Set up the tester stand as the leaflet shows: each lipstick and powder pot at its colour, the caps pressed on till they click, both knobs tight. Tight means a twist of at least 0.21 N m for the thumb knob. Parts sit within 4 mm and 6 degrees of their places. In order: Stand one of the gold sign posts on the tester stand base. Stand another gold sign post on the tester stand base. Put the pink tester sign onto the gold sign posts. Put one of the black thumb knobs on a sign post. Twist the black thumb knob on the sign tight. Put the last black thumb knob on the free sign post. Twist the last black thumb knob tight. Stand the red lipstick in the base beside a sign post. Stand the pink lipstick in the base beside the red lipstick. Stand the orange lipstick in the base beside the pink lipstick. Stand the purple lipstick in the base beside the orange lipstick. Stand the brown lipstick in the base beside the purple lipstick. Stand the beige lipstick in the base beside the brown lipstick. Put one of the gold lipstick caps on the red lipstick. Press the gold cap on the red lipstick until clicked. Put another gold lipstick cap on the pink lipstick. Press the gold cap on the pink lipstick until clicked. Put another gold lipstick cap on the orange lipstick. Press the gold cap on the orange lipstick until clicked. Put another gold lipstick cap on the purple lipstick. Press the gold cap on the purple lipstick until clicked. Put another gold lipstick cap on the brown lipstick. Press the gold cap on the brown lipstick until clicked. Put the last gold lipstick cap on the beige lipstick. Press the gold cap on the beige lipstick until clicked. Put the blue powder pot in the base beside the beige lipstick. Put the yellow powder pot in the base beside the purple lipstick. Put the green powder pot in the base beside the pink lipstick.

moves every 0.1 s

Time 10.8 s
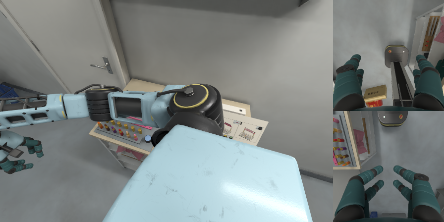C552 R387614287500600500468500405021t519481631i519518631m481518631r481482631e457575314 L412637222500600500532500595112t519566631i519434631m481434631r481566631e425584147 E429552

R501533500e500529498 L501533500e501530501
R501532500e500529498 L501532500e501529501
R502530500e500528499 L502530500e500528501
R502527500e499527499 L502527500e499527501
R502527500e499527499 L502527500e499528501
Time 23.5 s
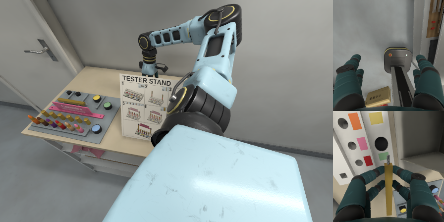C552 R480621385495599485467484407009t519487630i519512631m481513631r481488630e541540350 L411636221500600500532500595112t519566631i519434631m481434631r481566631e425586146 E429552

B439487471
B446488474
B455489478
B466491484
B477494489
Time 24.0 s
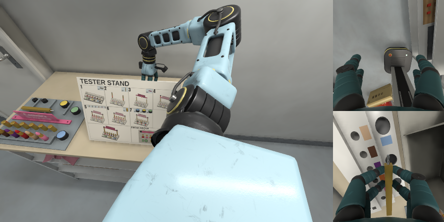C552 R479621385494599485467484407009t519487630i519512631m481513631r481488630e539540350 L410636221500600500532500595112t519566631i519434631m481434631r481566631e423586146 E429552

B489497495
hold
hold
hold
hold
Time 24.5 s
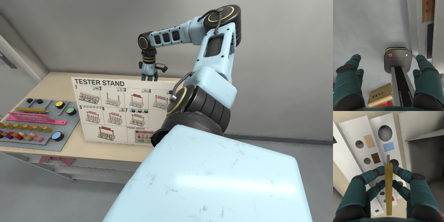C552 R480621385495599485467485407009t519487630i519512631m481513631r481488630e542540350 L411637222501600500532500595112t519566631i519434631m481434631r481566631e425586146 E429552

hold
hold
hold
Rt500527485m500458466r500541466
hold
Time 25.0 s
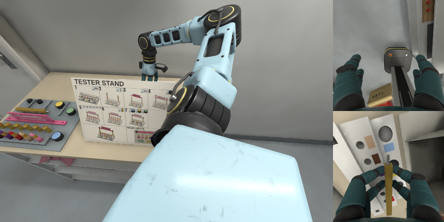C552 R480621385495599485467484407009t519487630i519512631m481513631r481488630e541540350 L411636222500600500532500595112t519566631i519434631m481434631r481566631e425586146 E429552

hold
hold
E506498
E527491
E559479
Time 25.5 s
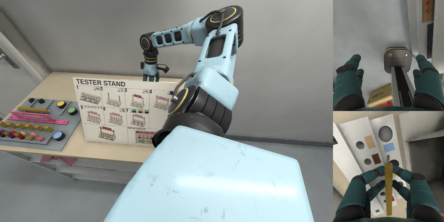C551 R484621385494599485465484408009t519487630i519512631m481513631r481488630e544540349 L411637224500600500535500594112t519566631i519434631m481434631r481566631e423586148 E430551

E591468
E610461
E610461
E589469
hold
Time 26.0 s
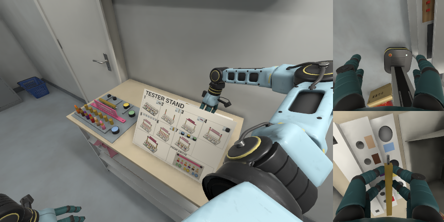C541 R560625373488599490425484436009t519487630i519512631m481513631r481488630e595544313 L419640266500600500575500566112t519566631i519434631m481434631r481566631e393589194 E459541

hold
hold
hold
hold
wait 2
R502498500502503501500
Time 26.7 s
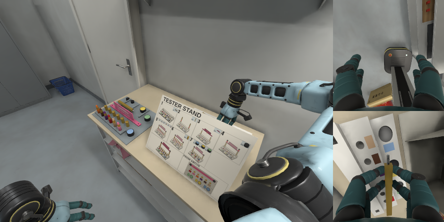C540 R573625367487599491420484443009t519487630i519512631m481513631r481488630e603544304 L422641273500600500581500559112t519566631i519434631m481434631r481566631e390590204 E464539

R505496502505507501500
R509494505508512502500t500526486i500458464
R512493507511515502500
R514493509513518503500
R514492510514520503500
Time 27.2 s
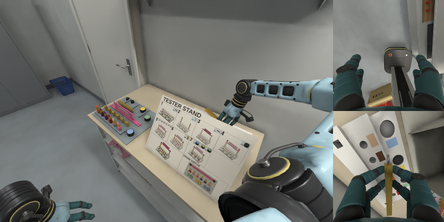C540 R576624370485599504412488455009t519487630i519512631m481513631r481488630e604540300 L422641273500600500581500559112t519566631i519434631m481434631r481566631e390590204 E464539

R515491510514521503500
R514492510514521504500
R514492510514520504500
R514492509515520504500
R514492509515520503500
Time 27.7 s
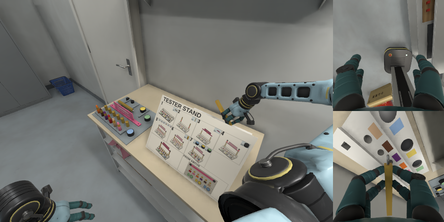C540 R582621376484595528403490480009t519487630i519512631m481513631r481488630e605534293 L422641273500600500581500559112t519566631i519434631m481434631r481566631e390590204 E464539

R514492509515521503500
R514492509514521504500
R514492508514520505500
R514492508514520506500
R514491507515520507500e485476504
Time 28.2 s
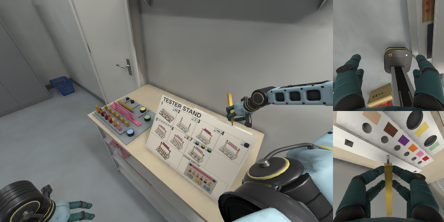C540 R588618381491586550401485507009t519487630i519512631m481513631r481488630e603528290 L422641273500600500581500559112t519566631i519434631m481434631r481566631e390590204 E464539

R514491506515519508500e475469512
R512491504514518509500e459462525
R511490504514517511500e456466529
R511490503514517512500e463477525
R512488503515516513500
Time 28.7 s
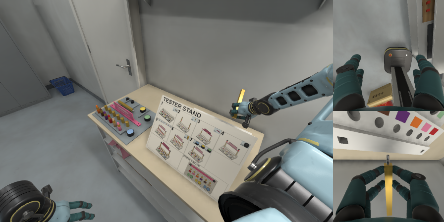C540 R593615384495574568409468528009t519487630i519512631m481513630r481488630e590515298 L422641273500600500581500559112t519566631i519434631m481434631r481566631e390590204 E464539

R514488501515515514500
R514488499515514515500
R513488498515513516500
R511489497515512517500
R510489496515510517500
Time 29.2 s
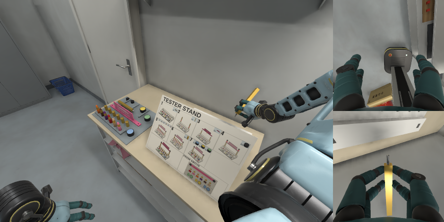C540 R598610385496557582426443536009t519487630i519512631m481513630r481488630e591516297 L422641273500600500581500559112t519566631i519434631m481434631r481566631e390590204 E464539

R509489495515509518500
R509489494515508518500
R508489493514507519500
R508489492514506520500
R507489492514505521500
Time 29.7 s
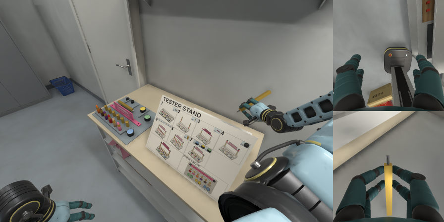C540 R602605383494538592448420529009t519487630i519512631m481512630r481487630e598520291 L422641273500600500581500559112t519566631i519434631m481434631r481566631e390590204 E464539

R507490491514504521500
R508490491512504521500
R508490491511503522500
R507491491509503523500
R507492490508502524500
